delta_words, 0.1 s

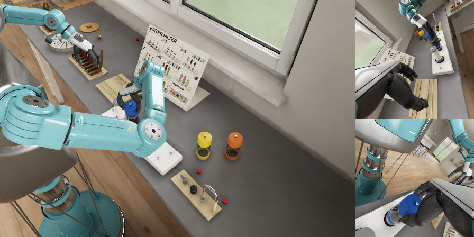R -196 764 779, -1 100 -3, -94 0 34, 50, tips 16 13 125, 23 77 126, 6 77 126. L -418 714 1026, 0 100 0, -98 0 18, 62, tips 15 -8 125, 24 -85 126, 6 -85 126. Base. Camera 948, 0 73 68, 100 0 0

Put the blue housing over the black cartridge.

R down 6 tipaway 0 close 15t502529495i498485497m500487497 L right 0t500500500i500499500m500500500 B500500500
